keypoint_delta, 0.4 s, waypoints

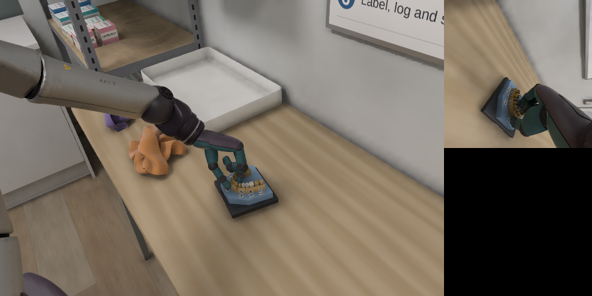R -42 554 602, 15 90 -42, 94 0 34, 3, tips 15 34 124, 16 60 125, 6 44 71, -10 40 62, -21 39 56. Camera 604, -7 60 79, 99 12 0

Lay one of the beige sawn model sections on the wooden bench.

R484465474518497498508496499t501508498i501493498m500500496r500501497l500500497
